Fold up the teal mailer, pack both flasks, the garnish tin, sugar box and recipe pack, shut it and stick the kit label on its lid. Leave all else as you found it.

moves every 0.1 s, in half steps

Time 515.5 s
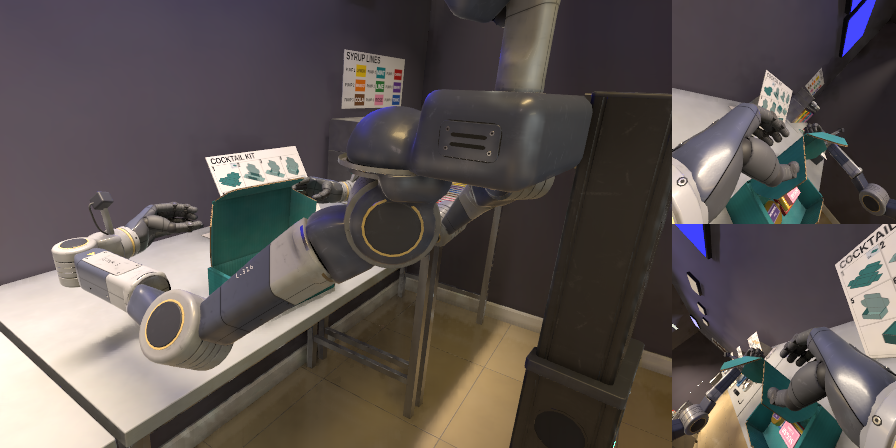C518 R484567526465507407408481533046t515518625i521579626m504579625r487580622l473579610e574577505 L430568463588508547545520413039t515480624i521426625m504426625r488426622l473424609e458575371

R488498483t500502500i500495500m500495500r500495500l500498499 L517498512
R488498481t500498500i500499500m499500500r500496500l500499500 L519498514
R488498481t500505499i500498499m500499500l500499500 L517500514
R488498483t500502500i500498500m500498500 L516500516
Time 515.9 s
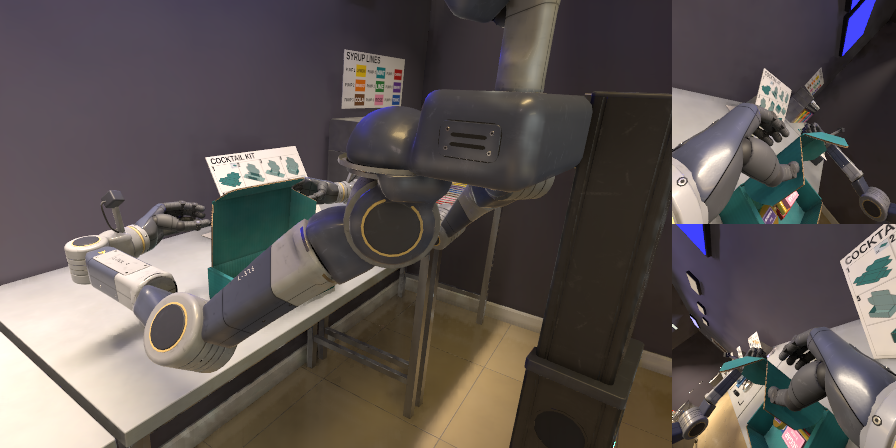C518 R481566523465507407408481533041t515519624i521575625m504576625r487574622l472577609e573579504 L433568467588508547545520413039t515480624i521426625m504426625r488426622l473424609e459576371

R488498483t500505500i500496500m500498500 L517498514
R490498483t501511498i500493499m500497499 L515498514
R490498483t500499500i501500500m500499500 L515498514
R490500485i500503500 L515500512
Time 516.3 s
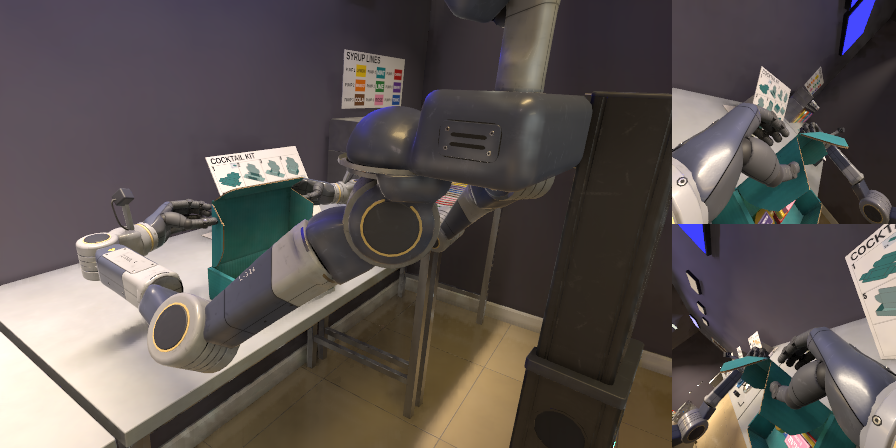C518 R479566520465507407408481533033t516524624i521571625m504573625r487574622l473577609e573580502 L435568470588508547544520413040t515481624i521426625m504426625r488426622l473424609e460577372

R490500485t499493501m500501501 L515500510
R493500487 L513500509
R495500487t499497500 L511498507
R499500488t499498500 L512498503t500498500
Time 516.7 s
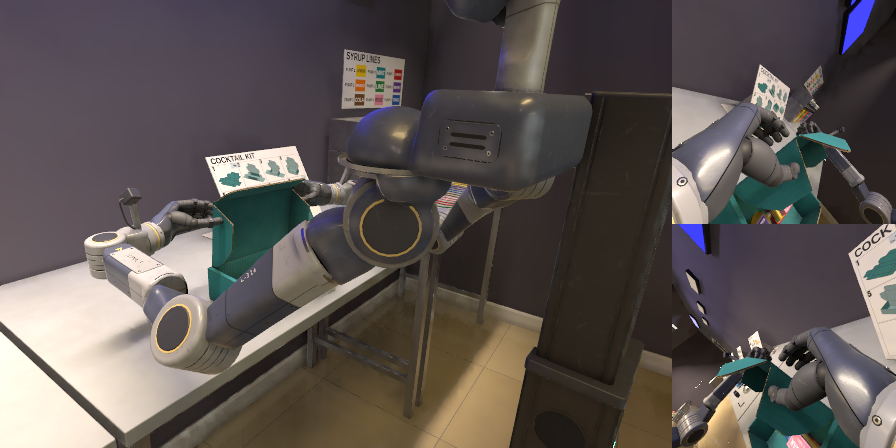C518 R477567517465507407408481533040t515519624i521574625m504574626r487574622l473577609e572581501 L438568472588508547544520413041t515482624i521426625m504426625r488426622l473424609e460578373

R503500488 L510500499
Lt500497500
L504498498
Lt500497500
Rt499500500
R502500496 L504498498
